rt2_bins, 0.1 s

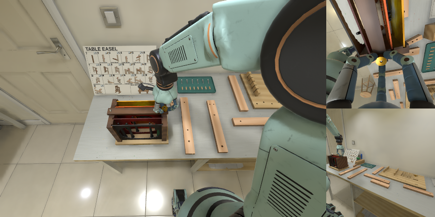R 375 223 229, -1 0 -100, 76 -64 -1, 21, tips 0 -17 147, 18 6 147, -15 13 146. Base. Camera 40 214 742, 54 2 -84, 5 -100 0

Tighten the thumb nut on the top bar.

0 128 128 128 128 128 99 244 128 128 128 128 128 128 128 128 128 128 128 128
